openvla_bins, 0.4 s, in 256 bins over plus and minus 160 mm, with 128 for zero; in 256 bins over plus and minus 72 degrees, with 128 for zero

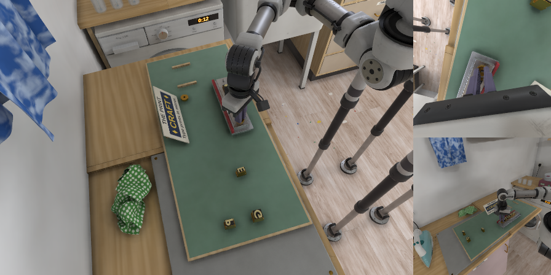R 101 -62 849, 9 53 84, -63 68 -36, 10. Base. Camera 1624, -8 -53 -84

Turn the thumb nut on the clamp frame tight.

128 128 129 134 171 196 23 128 128 128
